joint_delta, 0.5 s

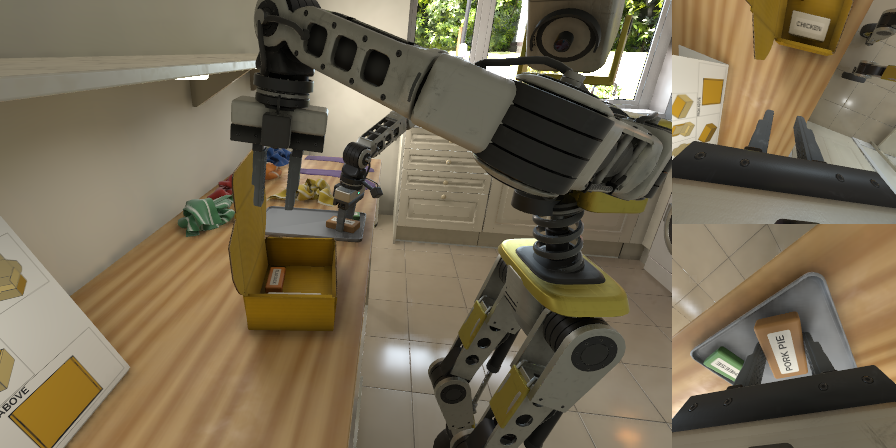R joints 81 68 -106 112 -111 66 -104, 401 -327 22, 13 -6 -99, 45 89 0, 50. L joints 105 42 -84 81 95 -102 -51, 519 242 306, 11 0 -99, -99 1 -11, 30. Torso joints 449. Base. Camera 448 740 487, -2 -92 -40, -100 1 2

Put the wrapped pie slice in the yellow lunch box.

R564496553538566599501495 B500500500
